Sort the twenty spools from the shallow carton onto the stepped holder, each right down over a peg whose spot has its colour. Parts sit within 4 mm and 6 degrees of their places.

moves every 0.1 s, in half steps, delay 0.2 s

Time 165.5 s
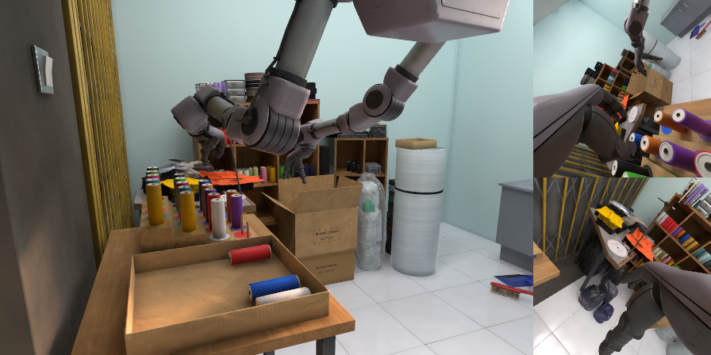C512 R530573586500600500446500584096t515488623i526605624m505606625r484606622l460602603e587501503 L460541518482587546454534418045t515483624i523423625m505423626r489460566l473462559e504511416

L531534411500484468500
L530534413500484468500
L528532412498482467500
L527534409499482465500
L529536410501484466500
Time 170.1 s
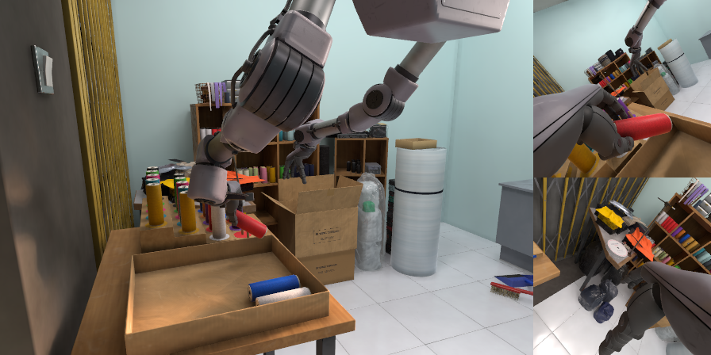C512 R530573586500600500446500584096t515488623i526605624m505606625r484606622l460602603e587501503 L481570468506588546490547412031t515476624i522431625m505429625r488459558l473461553e508495365

L506470538502514536500i499512497m500514495r500498499l500499499
L506474541502514536500t503475492
L505476542502512536500i499511497
L506478541502512536500
L508478542502514536500
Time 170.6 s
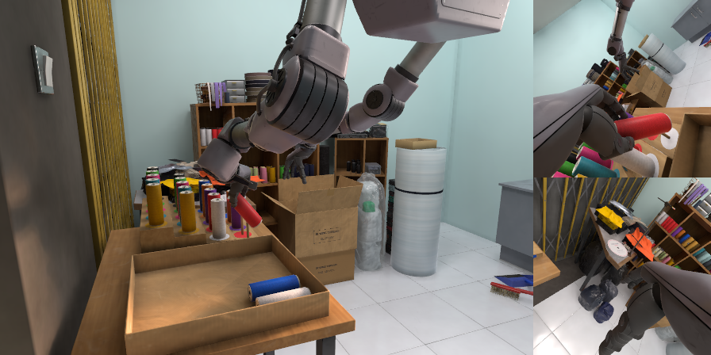C512 R530573586500600500446500584096t515488623i526605624m505606625r484606622l460602603e587501503 L482560479481585548461539416031t516476624i522431625m505429625r488457556l472460551e519502371

L508480542502514533500
L505482542502514533500
L506482545502514536500
L506486545501514535500
L507490543502514533500
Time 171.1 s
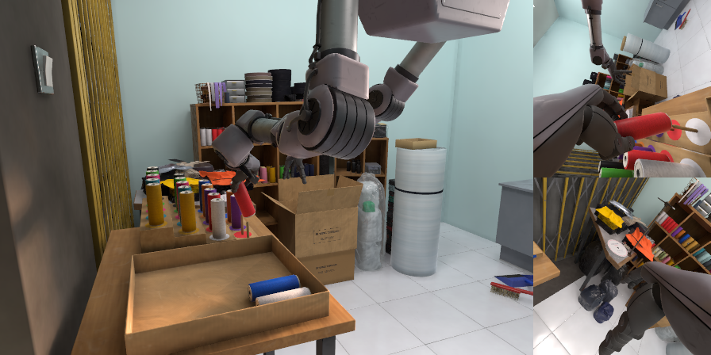C512 R530573586500600500446500584096t515488623i526605624m505606625r484606622l460602603e587501503 L483554491460574554440523423031t516476624i522431625m505429625r488457556l472460551e531510383

L504492544502512533500
L503502546501512531500
L505512547501510526500
L504524530502506517500t501475492
L504528514500502507500
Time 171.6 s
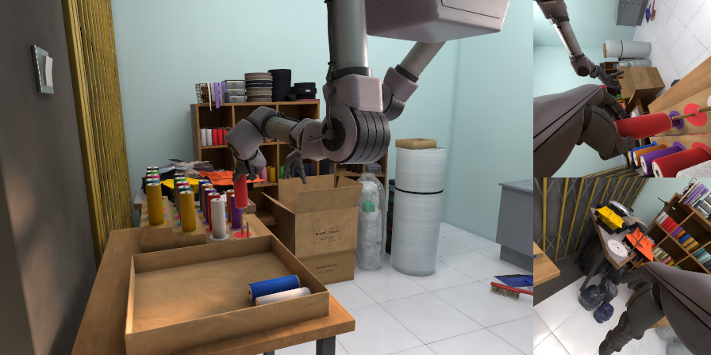C512 R530573586500600500446500584096t515488623i526605624m505606625r484606622l460602603e587501503 L483552503447561559428504431031t516476624i522431625m505429625r488457556l472460551e540514396

L500520504
L499506502500500500500
hold
hold
L499508502489502491500
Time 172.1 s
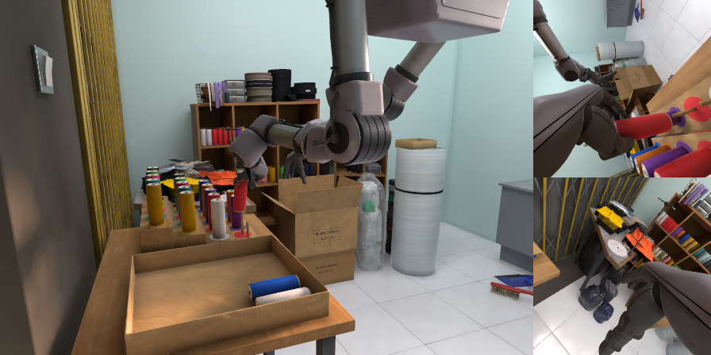C512 R530573586500600500446500584096t515488623i526605624m505606625r484606622l460602603e587501503 L484557507444556561426499433031t515476624i522431625m505429625r488457556l472460551e542515401

L496520502481500484500
L495544504486500488500
L500566500
L501568498498500499500
L501556498
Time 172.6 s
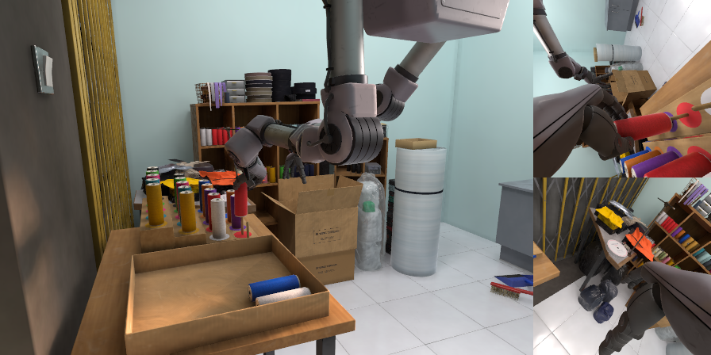C512 R530573587500600500446500584096t515488623i526605624m505606625r484606622l460602603e587501503 L483563508449565556425499434031t515476624i522431625m505429625r488457556l472460551e539516405

L500538500
L500522500
L500512500
hold
L501502498
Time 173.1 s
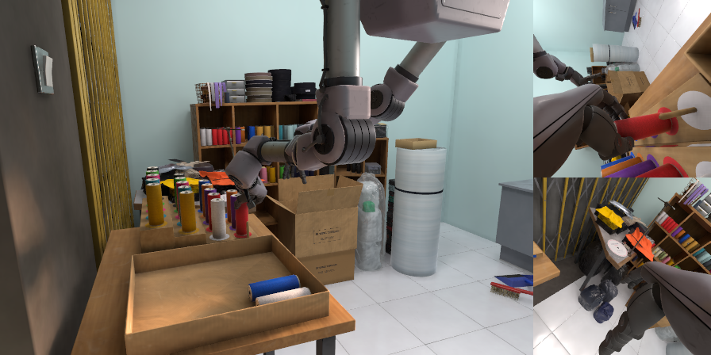C512 R530573586500600500446500584096t515488623i526605624m505606625r484606622l460602603e587501503 L483576507449566556425498434031t515476624i522431625m505429625r488457556l472460551e537516407

hold
Lt502481495i499508498m500511496
Lt501493499i500503500m500504499
L501500498t500501500i500499500m500499500
hold
Li500499500m500499500
L500498500t500500499i500499500m500499500
L500494500t500502500i500497500m500497500
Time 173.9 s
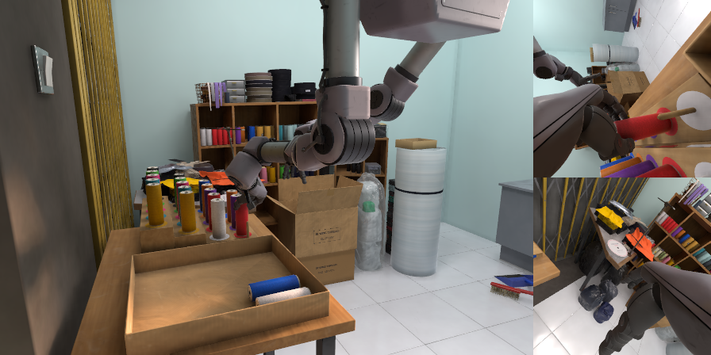C512 R530573586500600500446500584096t515488623i526605624m505606625r484606622l460602603e587501503 L483576507449566556425499434035t515478624i523429625m505428625r488457556l472460551e537516407

L500484500t500506500i501494500m500495500r500501503l500501502
L500470500i500495500m500496500r500502506l501502505
L500444496499496495500t500503500i500498500m500499500r500503507l501502506
L501424487495492488500r500502506l500501505
L503436467493488480500r500501504l500500503
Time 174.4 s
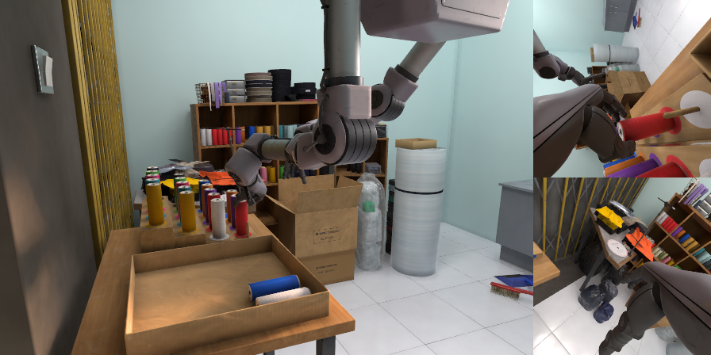C512 R530573586500600500446500584096t515488623i526605624m505606625r484606622l460602603e587501503 L483571507450566555425499434045t515483624i523423625m505423625r488459560l473462554e538516405

L505460452493484473500r500500503l500500502
L505480443492480470500
L504492445492480470500
L504502445490482469500
L503506446490482469500
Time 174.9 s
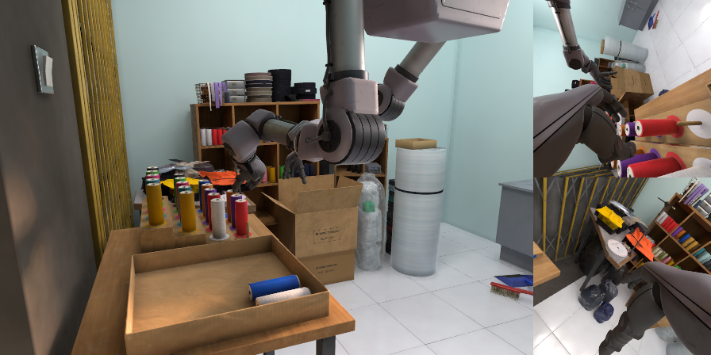C512 R530573586500600500446500584096t515488623i526605624m505606625r484606622l460602603e587501503 L485559497458578545435509424045t515483624i523424625m505423625r489460566l473462559e538514396

L503510446490482469500
L503514444490480469500
L503516444490480469500
L503518446490480469500
L502518448492482470500
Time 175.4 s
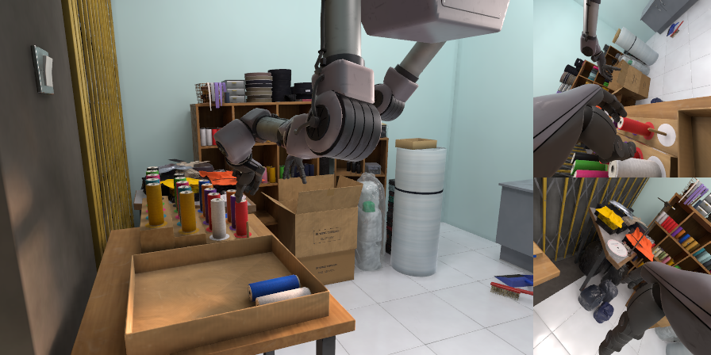C512 R530573586500600500446500584096t515488623i526605624m505606625r484606622l460602603e587501503 L487562480478593530457519412045t515483624i523424625m505423625r489460566l473462559e529507378

L503520446490482469500
L503520444490482469500
L502518448492482470500
L502518448492480470500
L502520445490480469500
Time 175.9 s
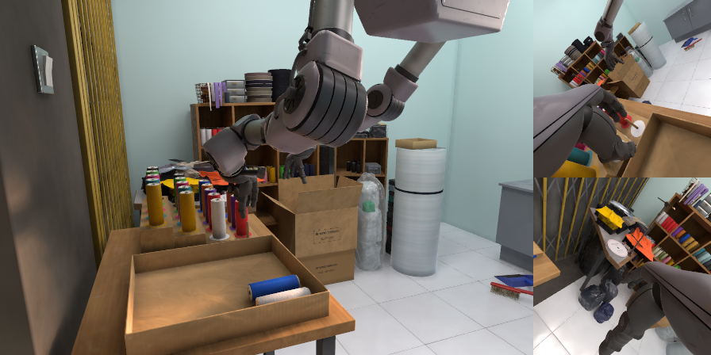C512 R530573586500600500446500584096t515488623i526605624m505606625r484606622l460602603e587501503 L489567466500598521477520405045t515483624i523424625m505423625r489460566l473462559e521500367

L503520444490482469500
L502520445490482469500
L503520446490482469500
L503522446490482469500
L503522444490480469500
